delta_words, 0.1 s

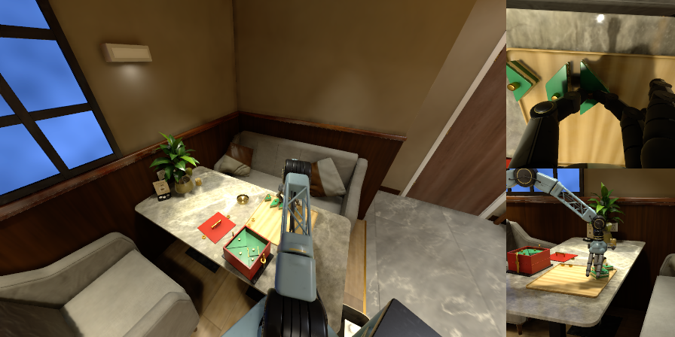R 249 957 986, 0 100 0, 86 0 -50, 8, tips 0 -17 176, 30 108 170, 0 14 178, -30 109 170. Base. Camera 1022, 0 55 84, 100 0 0

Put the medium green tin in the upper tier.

R up 15 close 8t500504499i500500499m500495498r500500500
